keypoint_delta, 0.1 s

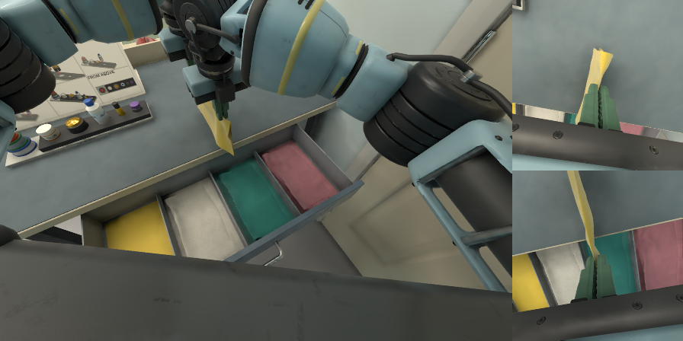R -82 304 357, -8 99 15, 87 0 50, 2. L -162 303 498, -3 100 6, 87 0 49, 2. Base. Head 6 57. Camera 1244, 0 84 54, 100 0 0

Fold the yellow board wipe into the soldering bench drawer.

R500501502505500502497500498 L500501502496501498504501502 B475501500 E501499
